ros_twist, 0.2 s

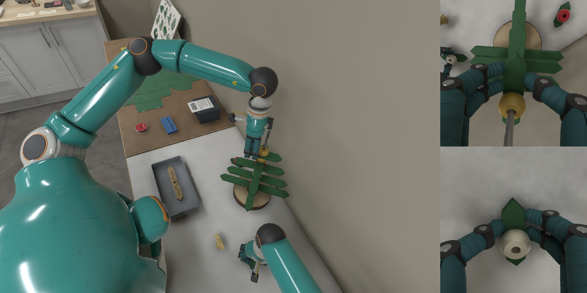R 380 -183 855, -1 2 -100, -63 77 3, 20, tips 0 -18 144, 12 19 146, -12 19 145. L 505 44 1106, 0 -8 -100, 76 64 -5, 20, tips 0 19 145, 12 -17 146, -12 -18 146. Base. Camera 181 -255 1646, 35 52 -78, 85 -53 2

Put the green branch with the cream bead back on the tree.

right_twist: {linear: {x: 0.001, y: -0.002, z: 0.020}, angular: {x: 0.00, y: 0.00, z: 0.00}}
right_gripper: {position: 0.005}
right_thumb: {thumb_x: 0.000, thumb_y: 0.000, thumb_z: 0.000}
right_index: {index_x: 0.000, index_y: 0.000, index_z: 0.000}
right_middle: {middle_x: 0.000, middle_y: 0.000, middle_z: 0.000}
left_twist: {linear: {x: 0.000, y: 0.000, z: 0.000}, angular: {x: 0.00, y: 0.00, z: 0.00}}
left_gripper: {position: 0.005}
left_thumb: {thumb_x: 0.000, thumb_y: 0.000, thumb_z: 0.000}
left_index: {index_x: 0.000, index_y: 0.000, index_z: 0.000}
left_middle: {middle_x: 0.000, middle_y: 0.000, middle_z: 0.000}
cmd_vel: {linear: {x: 0.000, y: 0.000}, angular: {z: 0.00}}
